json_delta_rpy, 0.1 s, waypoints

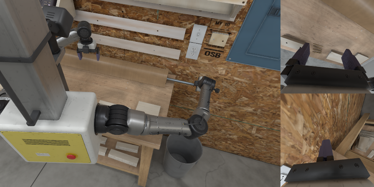R 506 -732 36, 67 -5 -74, -72 19 -67, 0. L 509 -17 228, 0 0 -100, 0 -100 0, 94. Base. Camera -399 -304 882, 69 -2 -72, 1 -100 5

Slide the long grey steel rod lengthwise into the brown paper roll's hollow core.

{"right": {"position": {"x": 30.4, "y": 100.7, "z": -3.3}, "rotation": {"roll": 5.3, "pitch": -1.5, "yaw": 4.8}}, "left": {"position": {"x": 0.2, "y": 0.6, "z": 0.1}}, "base": {"forward": 0.1, "left": 0.4, "turn_left": 0.1}}
